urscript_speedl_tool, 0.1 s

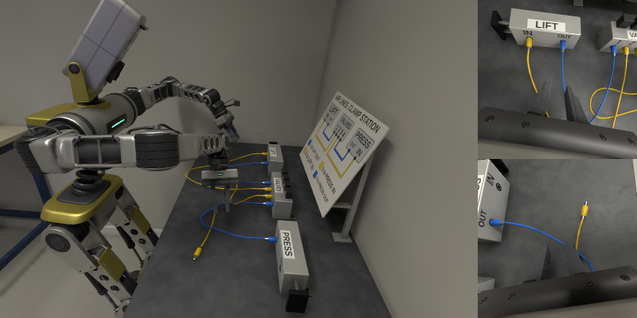R -30 495 625, 11 83 -55, -98 1 -18, 27. L 7 436 1066, 54 83 -13, -23 0 -97, 27. Base. Camera 581, 2 45 89, 100 -5 0

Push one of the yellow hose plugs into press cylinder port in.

speedl(in_tool([0.057, 0.091, 0.043, -0.39, -0.04, 0.57]), a=5) # right
rq_move(193) # right
speedl(in_tool([0.000, 0.000, 0.000, 0.00, 0.00, 0.00]), a=5) # left
rq_move(194) # left
set_base([0.000, 0.000, 0.00])
